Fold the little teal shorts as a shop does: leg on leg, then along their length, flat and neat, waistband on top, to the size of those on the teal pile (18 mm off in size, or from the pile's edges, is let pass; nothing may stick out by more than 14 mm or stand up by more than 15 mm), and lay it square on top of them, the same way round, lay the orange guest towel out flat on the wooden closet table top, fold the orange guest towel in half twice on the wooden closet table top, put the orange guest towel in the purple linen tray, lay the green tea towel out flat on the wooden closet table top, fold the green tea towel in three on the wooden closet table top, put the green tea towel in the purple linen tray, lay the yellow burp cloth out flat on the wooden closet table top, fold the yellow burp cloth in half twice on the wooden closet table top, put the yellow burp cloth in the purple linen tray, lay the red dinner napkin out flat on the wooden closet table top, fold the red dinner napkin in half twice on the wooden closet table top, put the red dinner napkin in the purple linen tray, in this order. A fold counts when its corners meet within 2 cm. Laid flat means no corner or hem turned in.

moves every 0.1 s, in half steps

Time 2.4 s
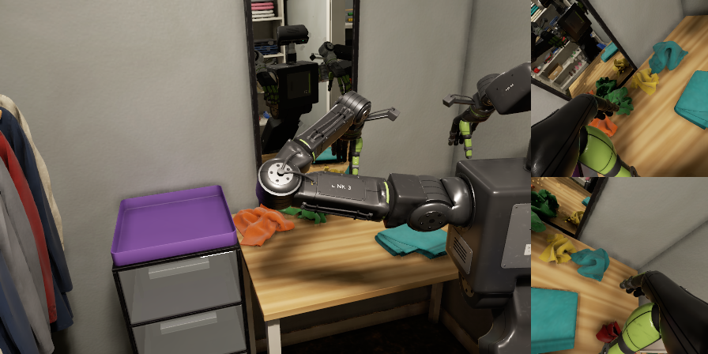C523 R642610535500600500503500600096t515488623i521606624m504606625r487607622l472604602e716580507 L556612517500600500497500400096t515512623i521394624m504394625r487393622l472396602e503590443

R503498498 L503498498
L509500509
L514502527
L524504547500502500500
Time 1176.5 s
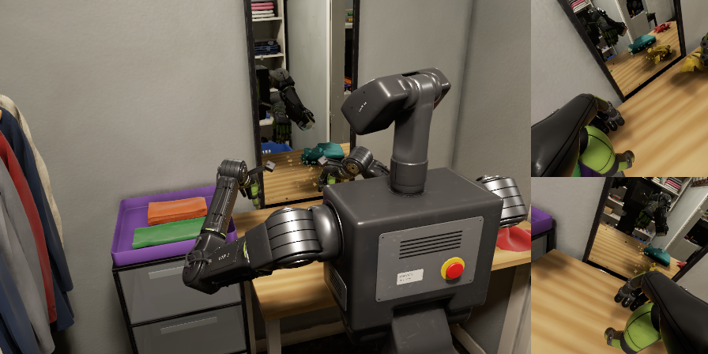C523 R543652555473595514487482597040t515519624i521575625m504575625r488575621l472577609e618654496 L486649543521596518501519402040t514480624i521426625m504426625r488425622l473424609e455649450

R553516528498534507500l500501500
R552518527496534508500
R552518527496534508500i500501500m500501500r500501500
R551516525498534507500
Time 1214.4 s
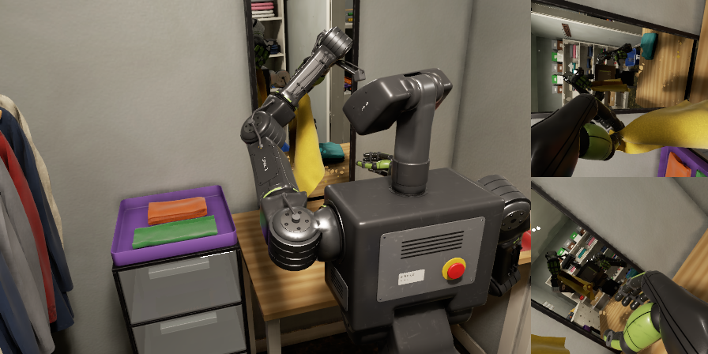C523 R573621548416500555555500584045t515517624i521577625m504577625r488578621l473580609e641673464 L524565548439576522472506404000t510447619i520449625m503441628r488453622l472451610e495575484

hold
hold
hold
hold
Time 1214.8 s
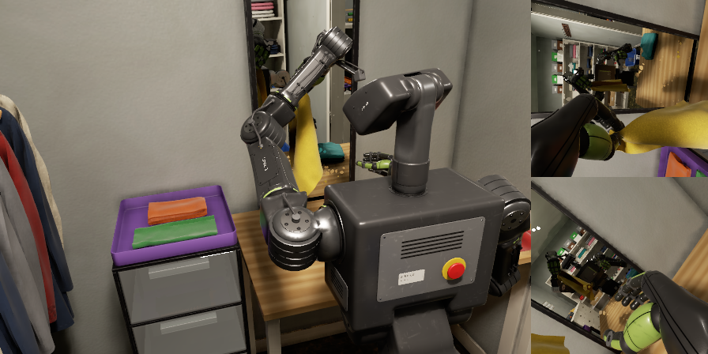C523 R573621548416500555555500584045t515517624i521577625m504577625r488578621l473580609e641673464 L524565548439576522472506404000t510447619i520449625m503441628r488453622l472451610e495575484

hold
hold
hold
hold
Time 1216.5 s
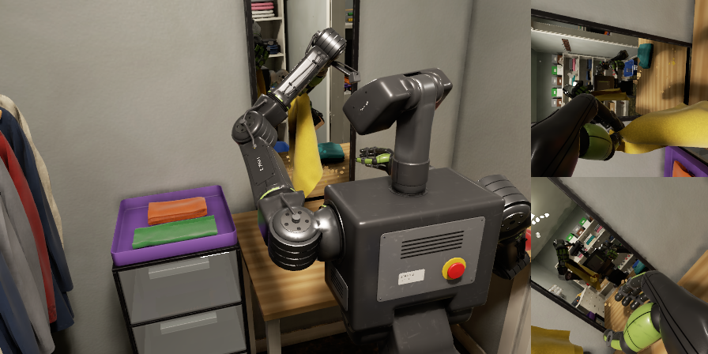C523 R571618551409505541541498591045t515517624i521577625m504577625r488578621l473580609e650666471 L524565548442576530460505409000t510447619i520450625m503441628r488453622l472451610e490574483

R493476520499474488500 L496496495500524500500e463494487
R493478520499474488500 L496496495500524500500e465494486
R494478519499474488500 L496496495502524499500e465494486
R492480516499474488500 L496498495502524499500e470502490
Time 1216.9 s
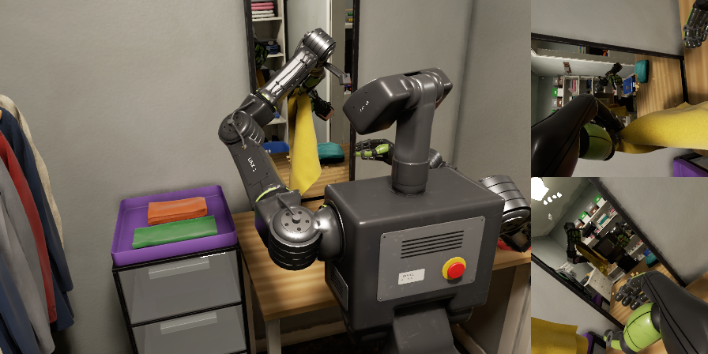C523 R569614556403514520520496598045t515517624i521577625m504577625r488578621l473580609e663647481 L524565548449575542442506419000t510447619i520450624m503441628r488453622l472451610e481573479

R491480514500474490500 L497498492500522500500
R489482513499474491500 L495498494500522500500
R491482511499476491500 L496498495499522498500
R489482508499480491500 L496498495499520498500
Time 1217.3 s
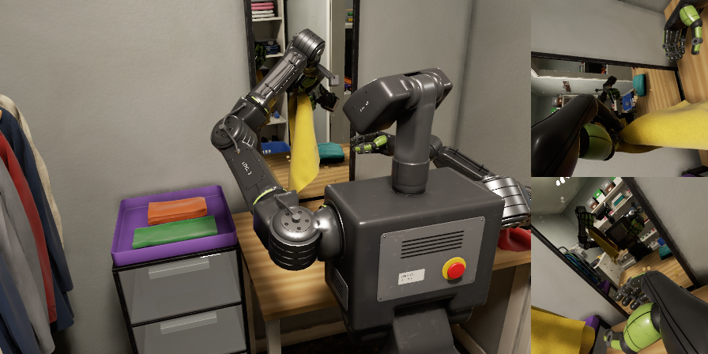C523 R568611558402520505504496600045t515517624i521577625m504577625r488578621l473580609e666638486 L524565548456576548431505428000t509447619i520451624m503441628r488453622l472451610e478575479

R486482508499482491500 L498498497500520500500
R486484508500482493500 L496498495500520500500
R484484509500482493500 L496498495500520500500
R482484506500482493500 L496498495500520500500
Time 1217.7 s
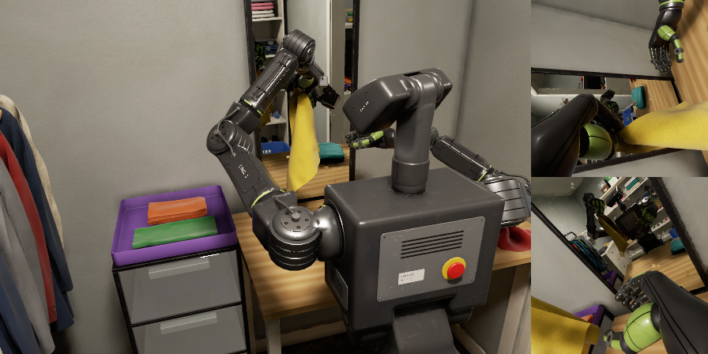C523 R565608560404525491490497599045t515517624i521577625m504577625r488578621l473580609e663633491 L524565548463576554421505439000t509447619i520451624m503441628r488453622l472451610e475577478

R479484505500482493500 L496498495500518500500
R479486505500482493500 L495496496502518499500
R479486505500482493500 L495498496500520500500
R480486503500484493500 L495498496500520500500
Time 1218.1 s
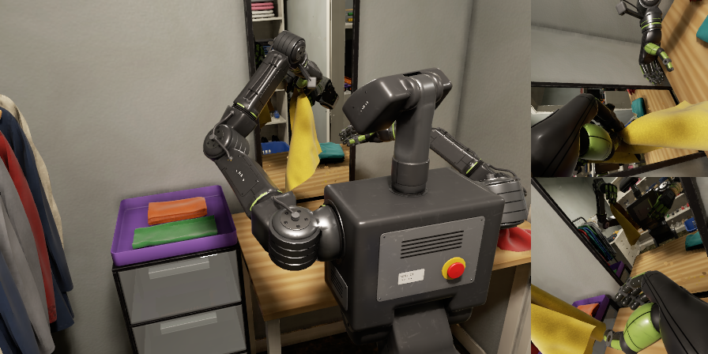C523 R561606561407530478477499597045t515517624i521577625m504577625r488578621l473580609e657630497 L524565548471576559413505451000t509447619i520451624m503441628r488453622l472451610e473580478

R480486503500484493500 L498498497500518500500
R483488500500486493500 L498498497500514500500
R487490499501490494500 L496498495500512500500
R493494498500494497500
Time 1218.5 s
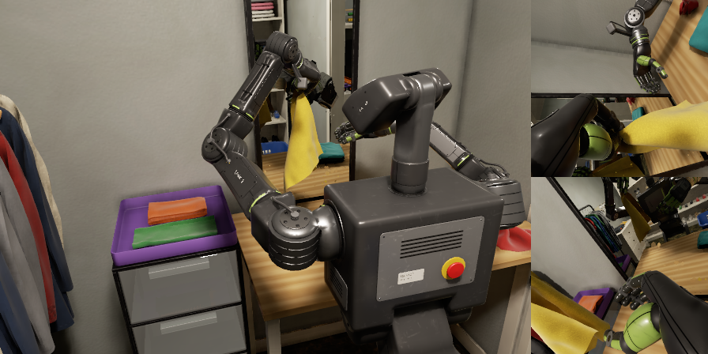C523 R558604561411534470468500595045t515517624i521577625m504577625r488578621l473580609e651628501 L524565548477576561409505460000t509447619i520452624m503441628r488453622l472451610e471581478

L499498496
hold
hold
hold
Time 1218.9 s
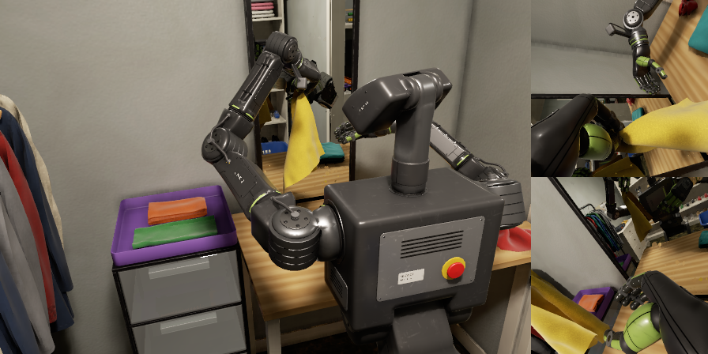C523 R558604561411534469467500595045t515517624i521577625m504577625r488578621l473580609e651627502 L524565548477576561409505460000t509447619i520452624m503441628r488453622l472451610e471581478

hold
hold
R499500498 L498498497
hold
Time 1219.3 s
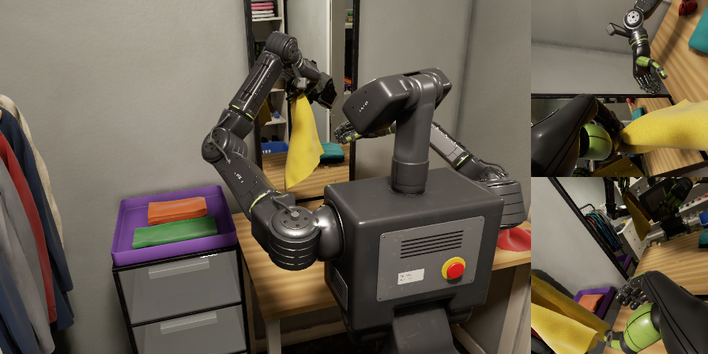C523 R558604561411534469467500595045t515517624i521577625m504577625r488578621l473580609e651627502 L524565548477576561409505460000t509447619i520452624m503441628r488453622l472451610e471581478

hold
hold
hold
hold
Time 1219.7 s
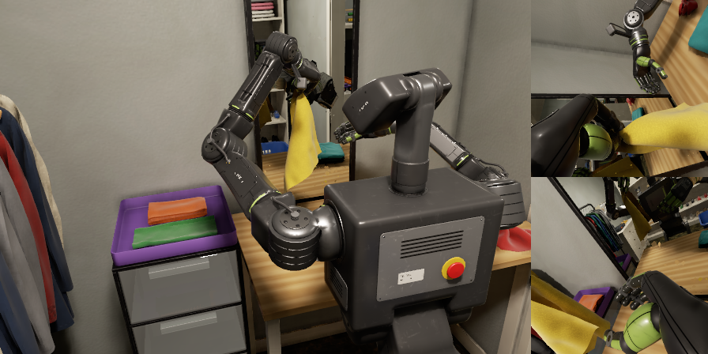C523 R558604561411534469467500595045t515517624i521577625m504577625r488578621l473580609e650628502 L524565548477576561409505460000t509447619i520452624m503441628r488453622l472451610e471581478

hold
hold
hold
hold
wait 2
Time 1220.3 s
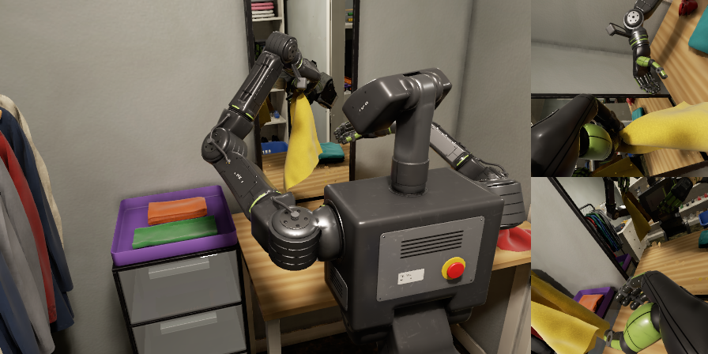C523 R558604561411534469467500595045t515517624i521577625m504577625r488578621l473580609e650628502 L524565548477576561409505460000t509447619i520452624m503441628r488453622l472451610e471581478

hold
hold
hold
hold
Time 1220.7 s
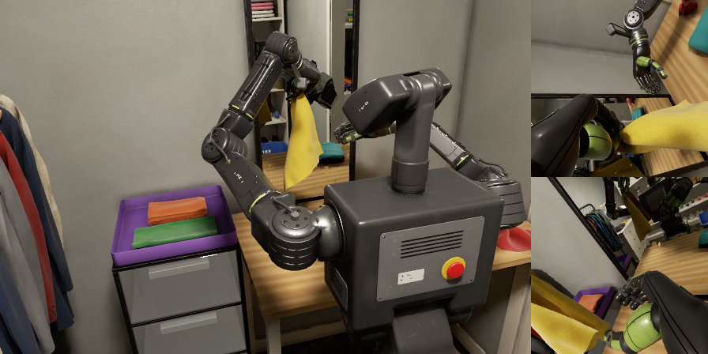C523 R558604561411534469467500595045t515517624i521577625m504577625r488578621l473580609e650628502 L524565548477576561409505460000t509447619i520452624m503441628r488453622l472451610e471581478

hold
hold
hold
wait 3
R492498493t500501500i500499500m500499500r500499500l500499500
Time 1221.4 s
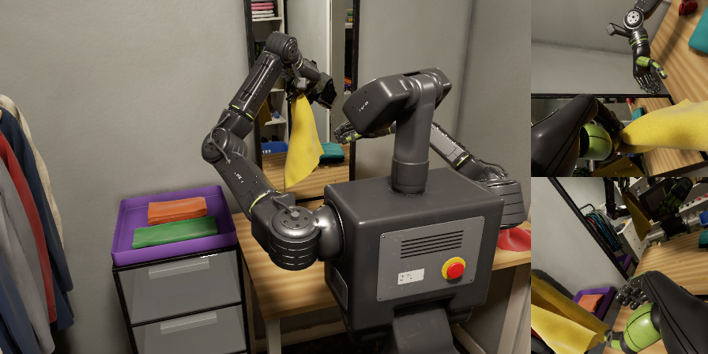C523 R558604561411534469467500595045t515517624i521577625m504577625r488578621l473580609e650628502 L524565548477576561409505460000t509447619i520452624m503441628r488453622l472451610e471581478

R487500489t500504500i500496500m500496500r500496500l500496500
R481502484t500506500i500498500m500499500
R476502481i500496500m500496500r500496500l500497500
R472502478t500501500i500499500m500499500r500496500l500496500
